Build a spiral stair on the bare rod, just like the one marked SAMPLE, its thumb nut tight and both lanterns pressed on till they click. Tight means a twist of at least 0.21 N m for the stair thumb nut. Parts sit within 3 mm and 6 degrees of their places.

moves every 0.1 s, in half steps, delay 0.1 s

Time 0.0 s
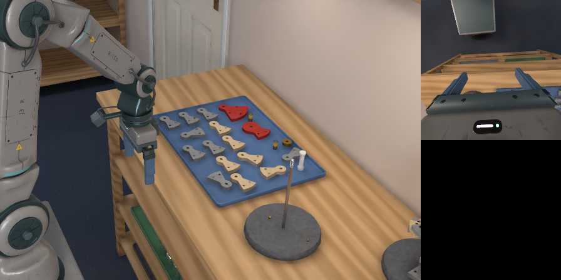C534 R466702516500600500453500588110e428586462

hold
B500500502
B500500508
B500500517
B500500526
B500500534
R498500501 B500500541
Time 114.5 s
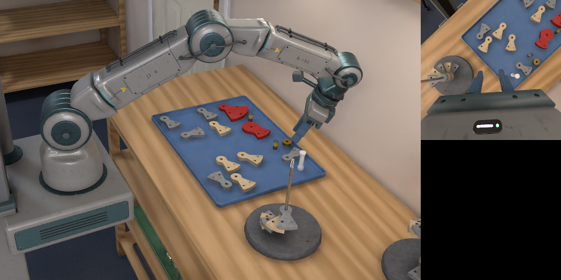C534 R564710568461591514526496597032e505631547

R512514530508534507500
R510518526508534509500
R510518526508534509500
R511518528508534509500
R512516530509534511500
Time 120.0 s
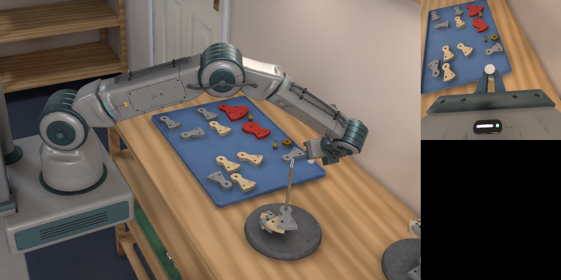C534 R578725570481571568596500527012e512643530

R498466400
R496474401
R494484405
R486494404
R480502401
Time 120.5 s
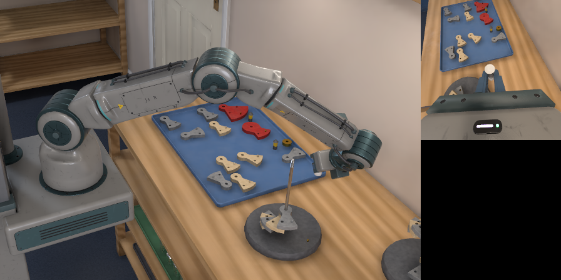C534 R577717543481571568596500528012e509641518

R477508400
R477514403
R478524413
R479532427
R485544453
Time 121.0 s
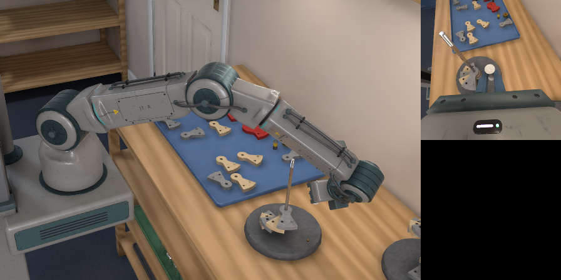C534 R571720518481571568596500528012e507643505

R494550478
R498552497
R498552501
R499552503
R501550502
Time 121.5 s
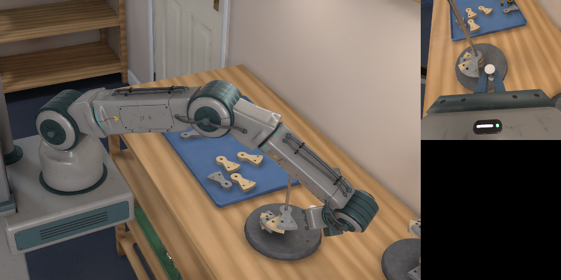C534 R569733511480571568596500528012e509651501

R501540502
R501524502
R500512500
R500508500
R498506501
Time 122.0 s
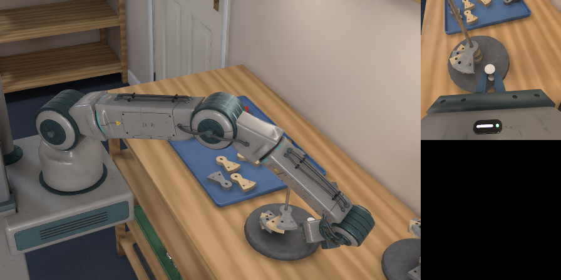C534 R569742512480571568596500528012e511657500

hold
R500500500
hold
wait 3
R502500499
R502502499
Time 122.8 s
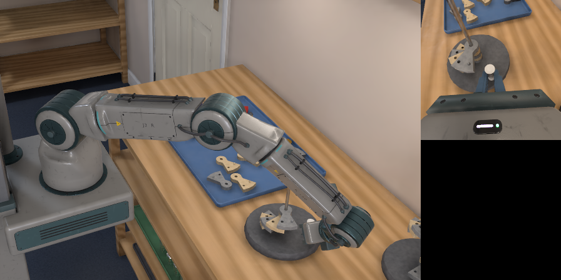C534 R569743512480571568596500528012e511657500

R502504499
R500506500
R500508500
R501510497
R501508497
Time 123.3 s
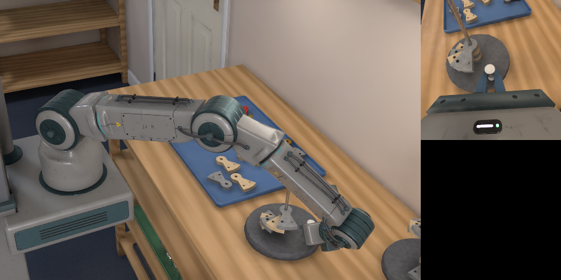C534 R569744512480570568596500528012e511659500

R501506497
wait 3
R502506499
hold
hold
R501506497497502499514
hold
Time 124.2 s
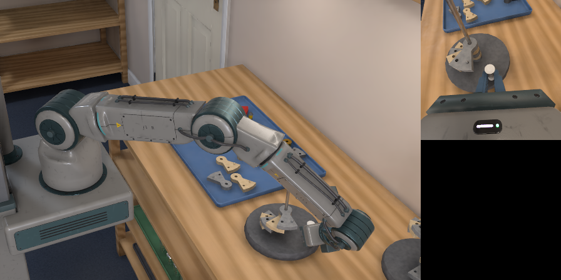C534 R569744512480570568596500528012e511660500

hold
hold
hold
hold
R502498499
R503494494
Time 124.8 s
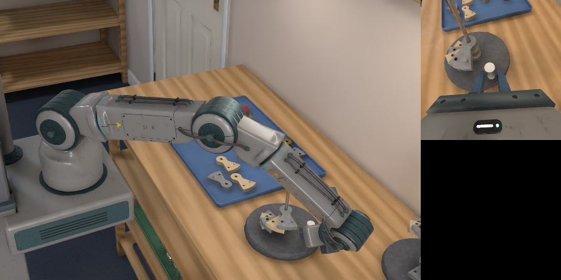C534 R569745511481571568596500527026e511659500

R503492489
R504490484
R505490485
R503492489
R501496495
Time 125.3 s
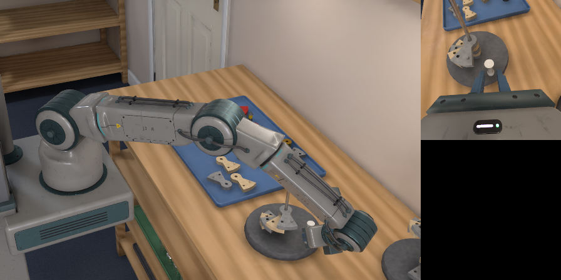C534 R571743508481571568596500527026e511660499

R501498497
hold
hold
hold
R501472497
R500442493
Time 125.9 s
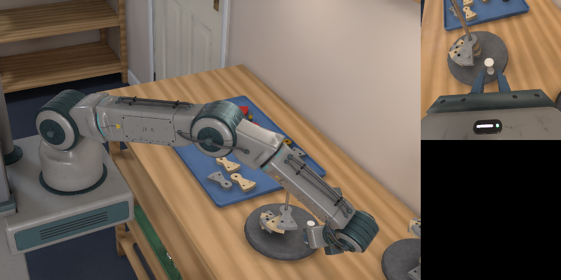C534 R571742508481571568596500527026e511661498

R501418490
R501408490
R504398486
R504394484
R504394486
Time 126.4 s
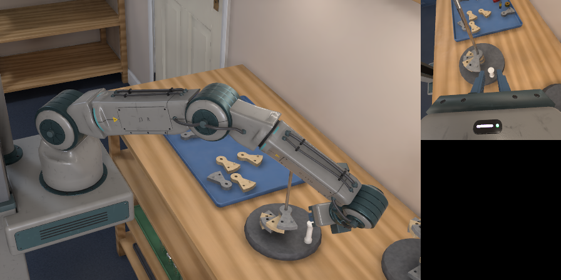C534 R571721505481571568596500527026e508650498

R501398490501496502504
R493402504501488497500
R483412523500478496500
R474438540499470494500
R471466549498464492500
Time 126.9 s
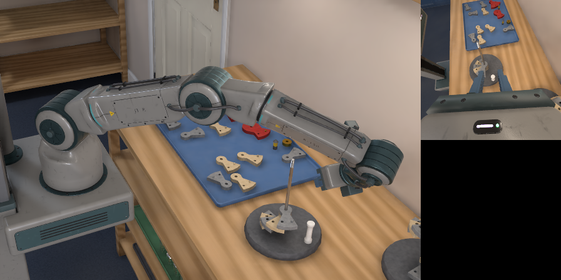C534 R570694505477572566594498535030e504640500

R470486552498462492500
R468494553498462492500
R470500552496464493500
R472502551495464491500
R470502552497464490500
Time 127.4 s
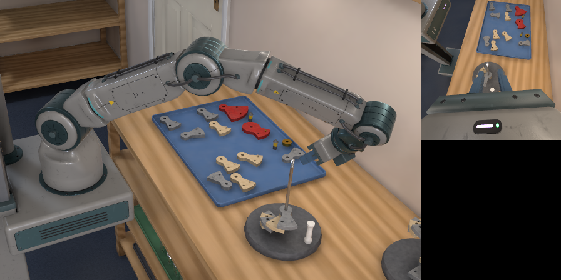C534 R562690518462575554577493564030e502630511

R467500551498464492505
R468500548498464492500
R471502546497464490497
R472500548495464491500
R473498550496464493500
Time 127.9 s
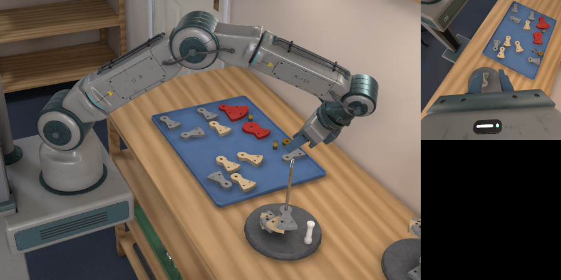C534 R554691531453580537550490586035e498621521

R475498549498464492500
R474500547498464492500
R472500548497462490500
R473502550495462491503
R475504549496464493500
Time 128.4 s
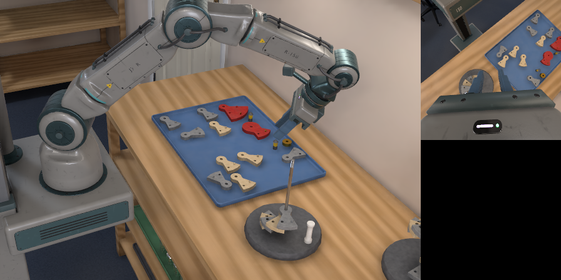C534 R547691544450585518518490598033e493614531

R477506548497464495500
R478506550498464492500
R478508554496464493500
R478508554496464493500
R480508553497464495504
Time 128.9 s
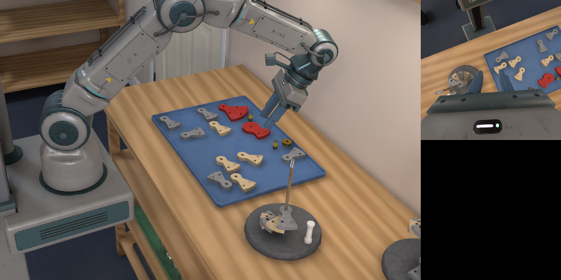C534 R541692557453588498483493598036e488610540

R480508553497464495500
R481510555495464496500
R483510556495462496500
R483514556495462496500
R485516555495464496500
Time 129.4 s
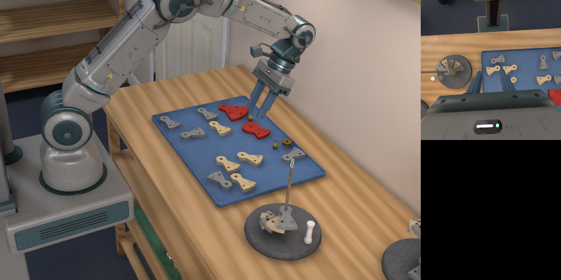C534 R536695572461590480451498587040e485608550

R486516556495464496500
R486518556494464497503
R484520557494464497500
R485520559494464497496
R488520560495464499500
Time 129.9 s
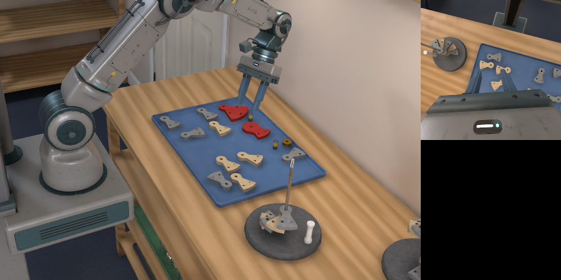C534 R532699587474590464424504565043e484611560

R489520562495462499500
R487520563494462497500
R487522563494464497500
R491526561493464500500
R493528560491464501500
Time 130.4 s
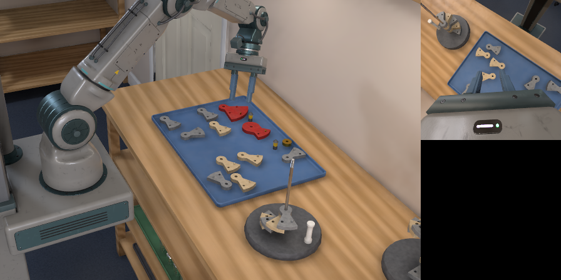C534 R529705604490587453407509536039e482616572

R492528562493464500500
R493526564493464500500e498534545
R495528563492464498500
R495528563490464499500
R489528566491464501500
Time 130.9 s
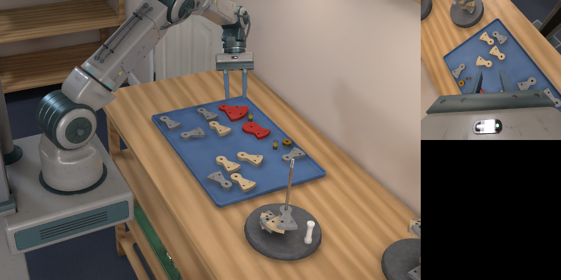C534 R528712620508583445401510502039e482625585

R490530568493464500500
R494530566492462498500
R495530567490462499500
R494528570491464501500
R494528570493464500500
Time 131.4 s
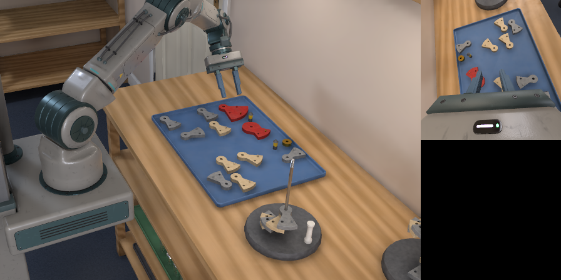C534 R526720639527578444406509468039e477637599

R495526567493464500500
R497528566492464498500
R498530568490464499500
R495530567491462501500
R491528565493464500500
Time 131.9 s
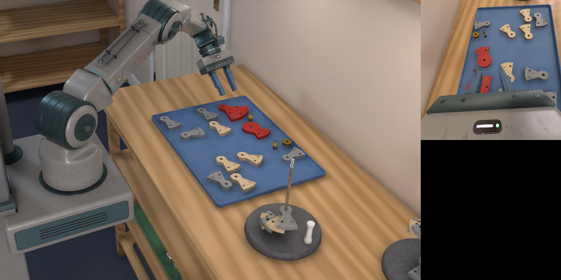C534 R525728658545574450422505438039e471651610

R492532562493466500500
R492538558493468500500
R496544537495478499500
R498544517499490498500
R500534504
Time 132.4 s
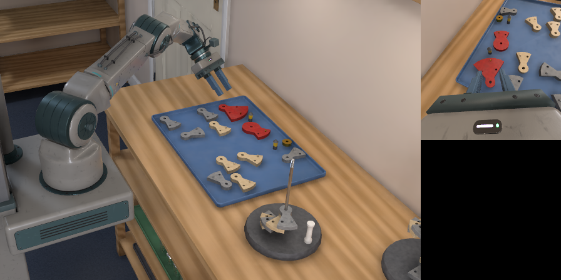C534 R522737673558571459443500418039e464664618

R501520502
R501512502
R502508499
R500504500
hold
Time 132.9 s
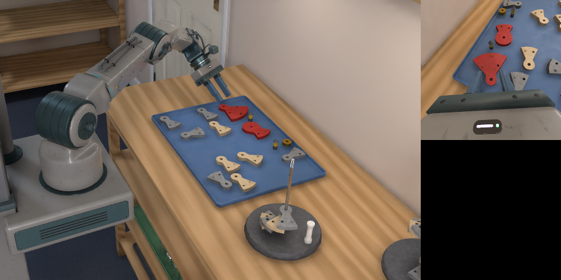C534 R523743674559571460443500418039e464669619

R500500500
hold
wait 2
R500516500
R503530501
R504536502
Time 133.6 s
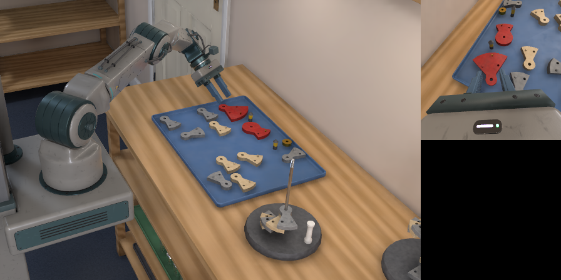C534 R523744674559571460443501418039e464670619

R501532502
R500524500
R500514500
R500506500
hold
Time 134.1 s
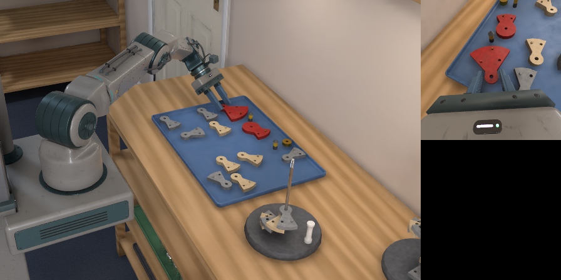C534 R523752674559571460443500418039e463678620

hold
R502500499500500500482
hold
hold
hold
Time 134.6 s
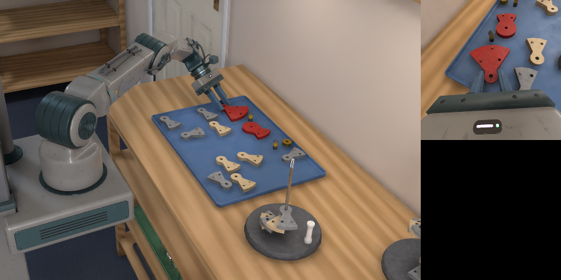C534 R523752674559571460443500418031e463678620

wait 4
R498482501
R498464501
R500444500
R502436496e512450489
R507430480
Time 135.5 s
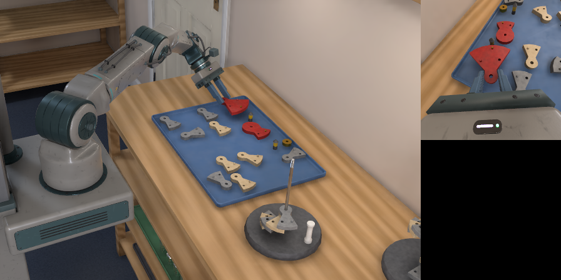C534 R523744675559571460444501417031e463672619

R511432459
R517434437500502500500
R520440422498504501500
R520442415498506501500
R518442411
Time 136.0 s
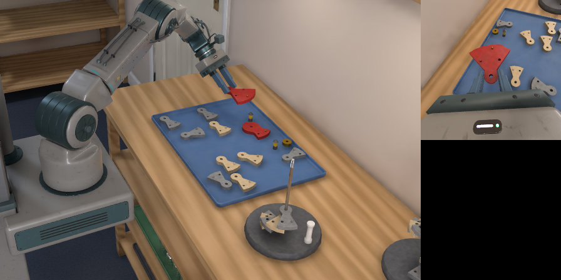C534 R527727660558571459442500418031e469647610

R518440411500504500500
R521440412500506500500
R521440412
R518442414498504501500
R515442413500504500500e499434434
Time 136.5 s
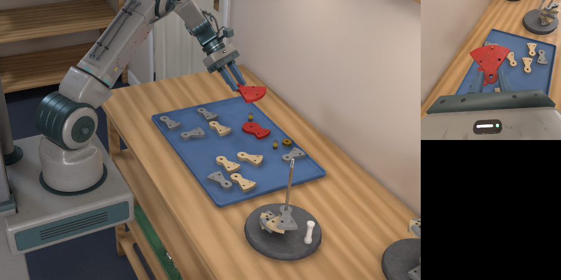C534 R532711636556571457439500420031e472624594

R518444414500504500500
R521446412500504500500
R522450409498506501500
R522456409
R522460406500504500500
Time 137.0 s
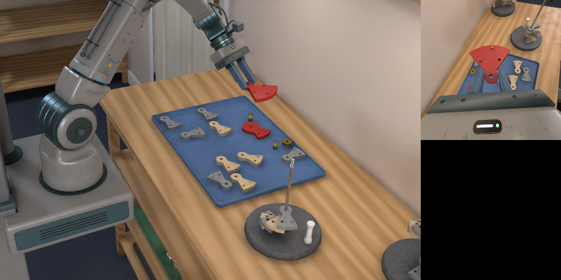C534 R537697612554571455436500423031e469608576

R520462403500504500500
R519464401499506498500
R520472403
R522478402500504500500
R523484399500504500500
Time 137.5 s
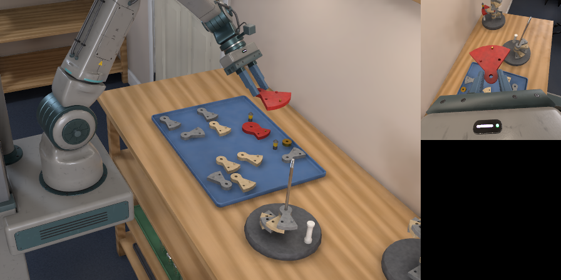C534 R543688586553571453434500425031e464598561

R525488398500506500500
R526494400498506501500
R525498398
R522502398499504498500
R520502399499504498500
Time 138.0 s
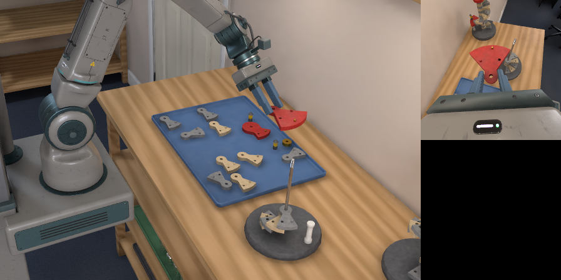C534 R550686559551571451431500428031e460593550

R521504400500504500500
R521506400500504500500
R524504397500506500500
R524504401
R521514424500504500500
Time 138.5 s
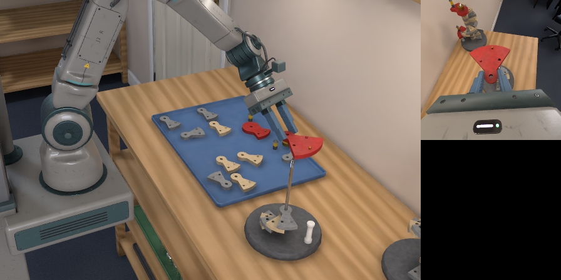C534 R556688532549571449428500431031e460592542

R513524451
R508524477
R503518494
R500512500
R498508501
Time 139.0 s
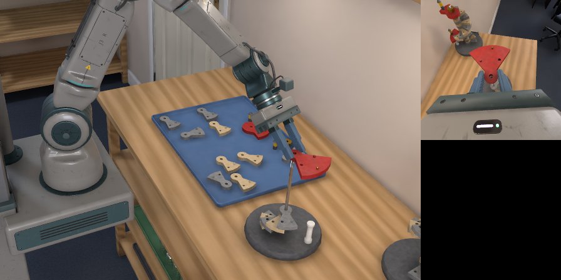C534 R559693522548571448427500432031e464594540

R498504501
R498502501
hold
R500500500
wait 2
R499500498
R501502497
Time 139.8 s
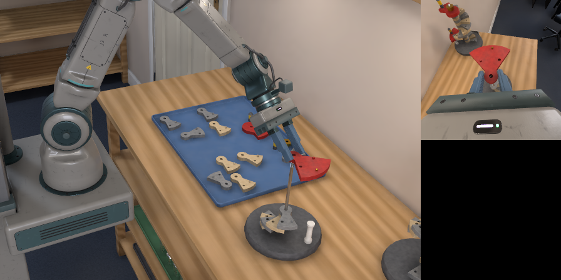C534 R558694522548571448427500432031e465594540

R501504497
R499506498
R498508501
R500512500
R500518500e514506497
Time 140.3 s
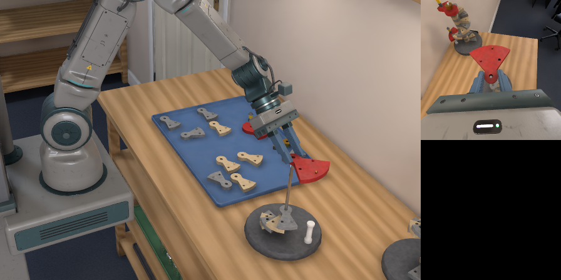C534 R558696522548571448427500432031e466594541

R500524500
R500528500
R500534500
R500544500
R502556496
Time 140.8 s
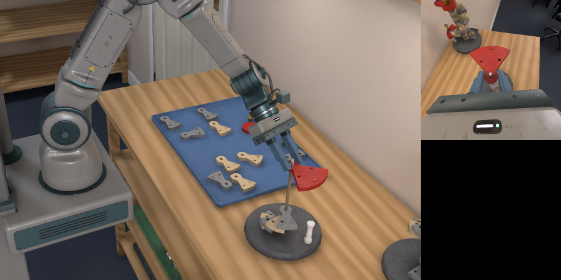C534 R558703522548571448427500432031e470596541

R501546497
R501546497
R501548497
R499548498
R501548497
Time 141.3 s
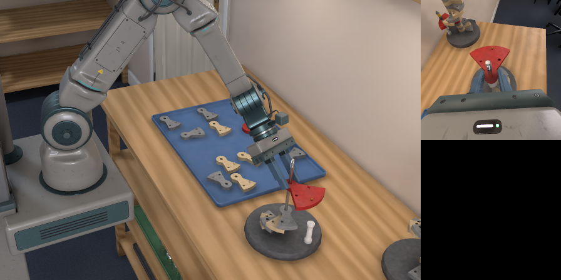C534 R558716522548571449427500432031e478602544

R501548497
R501546497
R499544498
R500532500
R502520499
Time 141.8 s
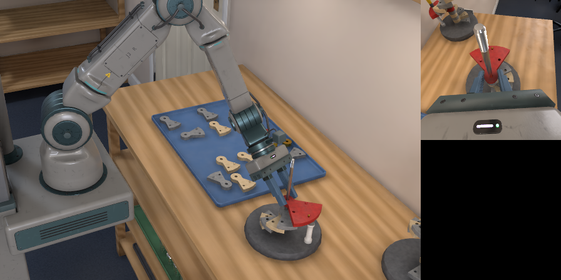C534 R558729522548571448427500432031e487609546

R500510500
R500508500
hold
R500502500
hold
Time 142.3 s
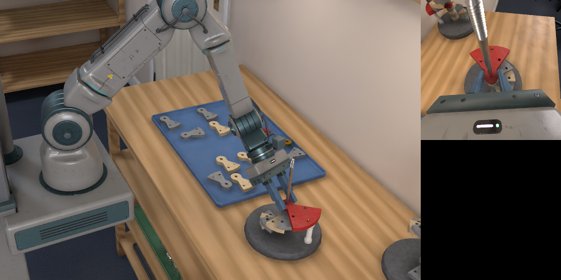C534 R558731522548571448427500432031e489612547

hold
R500502500
R500504500
R502504499
R502504499
R500504500
R500506500
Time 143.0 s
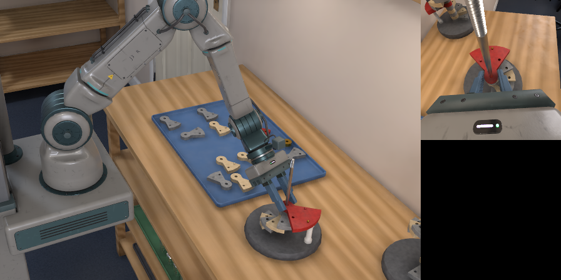C534 R558732522548571448427500432031e490612547

R500508500
hold
R500502500500500500500
R500504500
hold
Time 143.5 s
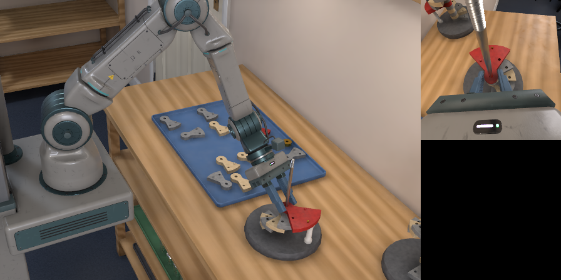C534 R558733522548570448427500432031e490613547

hold
R500504500501500502515
R500504500501500502510
hold
hold
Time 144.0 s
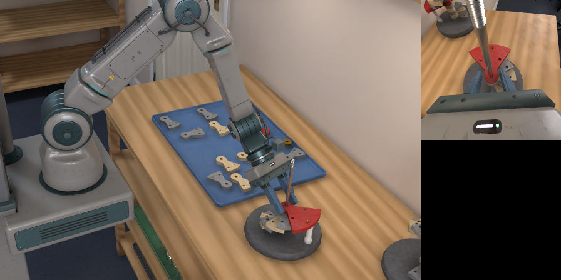C534 R558734522548571448427500432041e491613547

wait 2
R500498500
R499492498
R499488498
R499486498
R502488499
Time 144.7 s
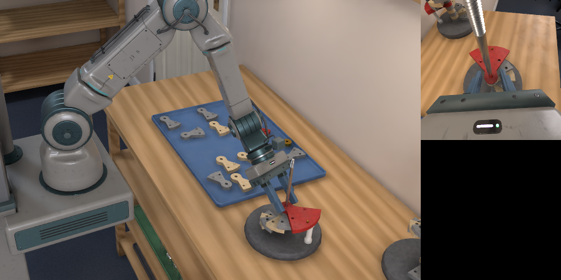C534 R558732522548571448427500432041e490612547

R502490499
R500494500
hold
R501498502
hold
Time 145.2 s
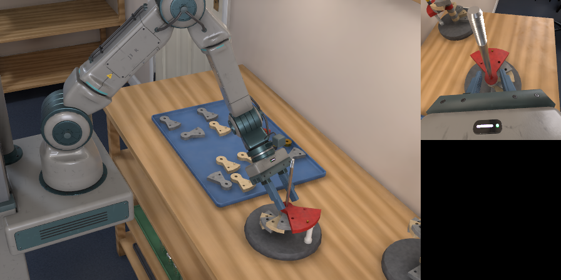C534 R558730522548571448427500432041e488611547

hold
hold
R482490517
R466478538
R450470558502508499500
R446472568503518501500
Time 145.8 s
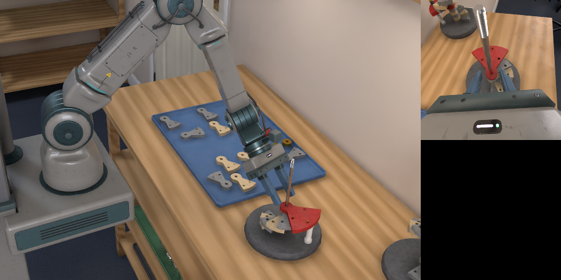C534 R555728526548571448427500432041e485608548

R449480568504526502500
R454490565506532503500
R456494564506536503500e498504517
R456494564506538503503
R456494564506538503500
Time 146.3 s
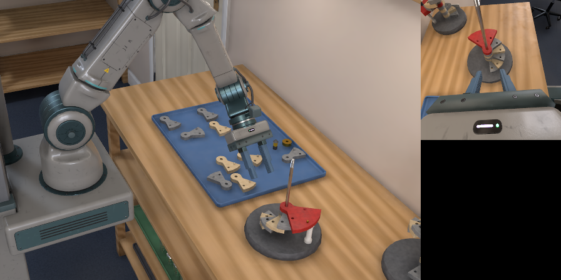C534 R542723543534574442413502451041e480605555

R456494564508536502496
R456494564506536503500
R457496562505536501500
R457498562505536501500
R456500560505536501500
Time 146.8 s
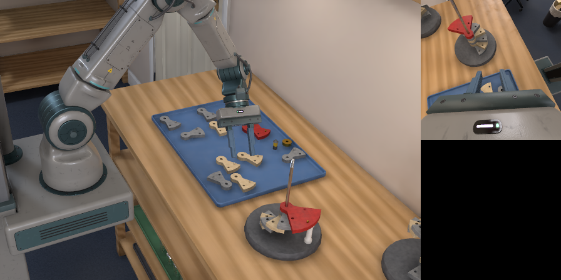C534 R530721560512578438401502483040e480608560

R458502563505536501500
R459504565505536501500
R460506567505536501500
R459508565504536502500
R458512568503536501500
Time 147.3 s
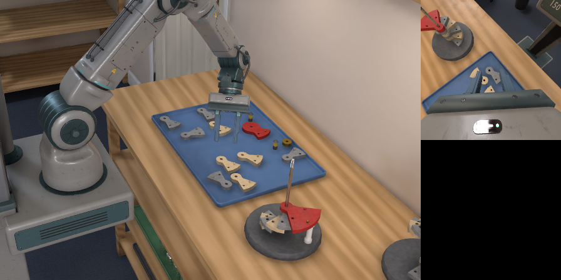C534 R518722577491581442402502517040e481611567

R460514567503536501500
R460516567503536501500
R460520567503536501500
R459520570501536502500
R458520568500538500500e511528524
